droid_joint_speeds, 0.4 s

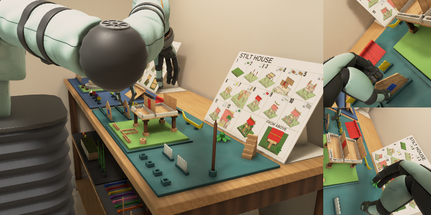R joints 41 69 -30 131 91 -83 51, 410 -191 228, 1 1 -100, 80 60 1, 40, tips 13 13 104, 18 66 105, 3 65 106. L joints 32 54 -49 126 47 -94 97, 421 191 77, 4 0 -100, -100 1 -4, 23, tips 13 -21 105, 17 -57 105, 3 -58 105. Torso joints 304. Base. Camera 77 -902 388, 40 87 -28, 91 -41 0

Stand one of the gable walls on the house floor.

[0.00, 0.00, 0.00, -0.01, 0.00, 0.00, -0.01, 0.50, 0.000, 0.000, 0.000, 0.000, 0.000, 0.000, 0.000, 0.000, 0.000, -0.08, 0.00, -0.02, 0.05, -0.25, 0.07, 0.02, 0.83, 0.000, -0.012, -0.001, 0.000, 0.008, 0.001, 0.000, 0.006, -0.001, 0.000, 0.000, 0.000, 0.000]
